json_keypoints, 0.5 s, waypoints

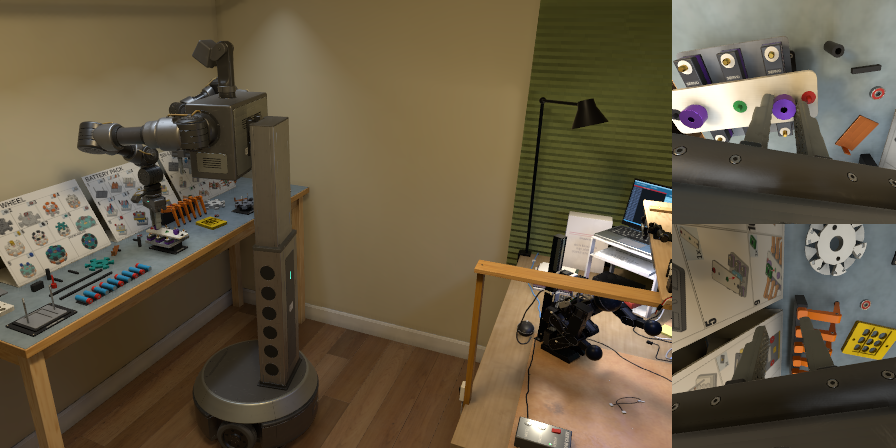R 455 -370 193, 0 0 -100, -100 -6 0, 34. L 363 76 94, 0 0 -100, 84 -55 0, 24. Base. Camera -818 1913 900, 21 -91 -36, -97 -23 0
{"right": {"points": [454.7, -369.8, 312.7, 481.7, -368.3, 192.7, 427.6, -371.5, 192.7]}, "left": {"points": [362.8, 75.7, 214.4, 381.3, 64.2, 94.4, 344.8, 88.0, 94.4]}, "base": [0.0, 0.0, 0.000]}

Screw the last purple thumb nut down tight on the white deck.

{"right": {"points": [453.9, -369.1, 312.1, 481.1, -367.6, 192.1, 427.0, -370.9, 192.1]}, "left": {"points": [363.0, 76.4, 214.7, 361.2, 66.6, 94.7, 365.5, 86.2, 94.7]}, "base": [0.0, 0.0, -0.001]}
